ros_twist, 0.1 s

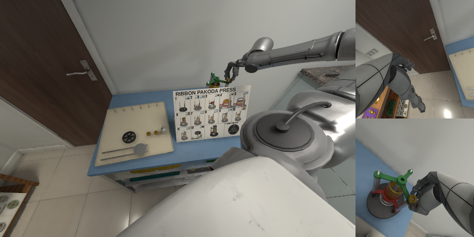R 473 -692 224, -1 0 -100, 93 -36 -1, 19, tips 16 34 134, 26 70 135, 7 68 134, -11 45 61. L 583 312 465, 0 0 -100, -100 0 0, 104, tips 9 10 133, 25 -112 135, 7 -113 135, -11 -113 131. Base. Head -35 50. Camera 117 -46 641, 52 -36 -77, -57 -82 0

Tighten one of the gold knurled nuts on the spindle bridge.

right_twist: {linear: {x: 0.004, y: 0.004, z: 0.001}, angular: {x: 0.00, y: 0.01, z: -1.88}}
right_gripper: {position: 0.005}
right_thumb: {thumb_x: 0.000, thumb_y: 0.000, thumb_z: 0.000}
right_index: {index_x: 0.000, index_y: 0.000, index_z: 0.000}
right_middle: {middle_x: 0.000, middle_y: 0.000, middle_z: 0.000}
right_ring: {ring_x: 0.000, ring_y: 0.000, ring_z: 0.000}
left_twist: {linear: {x: -0.003, y: -0.001, z: 0.002}, angular: {x: 0.00, y: 0.00, z: 0.00}}
left_gripper: {position: 0.104}
left_thumb: {thumb_x: 0.000, thumb_y: 0.000, thumb_z: 0.000}
left_index: {index_x: 0.000, index_y: 0.000, index_z: 0.000}
left_middle: {middle_x: 0.000, middle_y: 0.000, middle_z: 0.000}
left_ring: {ring_x: 0.000, ring_y: 0.000, ring_z: 0.000}
cmd_vel: {linear: {x: 0.000, y: 0.000}, angular: {z: 0.00}}
head: {pan: 0.00, tilt: 0.00}
